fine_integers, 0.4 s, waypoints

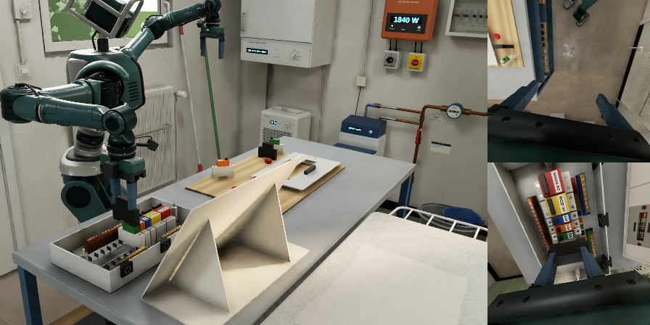R 138 -638 143, 0 0 -100, 73 -69 0, 44. L 446 343 392, 0 0 -100, -57 82 0, 110. Base. Camera 248 -1694 624, 16 93 -34, 99 -16 4
13777,-63777,14251,-28807,-12430,48,4388,44621,34259,39239,9442,-29955,56,11000,0,0,0

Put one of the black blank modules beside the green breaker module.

13186,-64016,10126,-28733,-12706,63,3227,44683,34276,39170,9443,-29947,50,11000,13,11,1
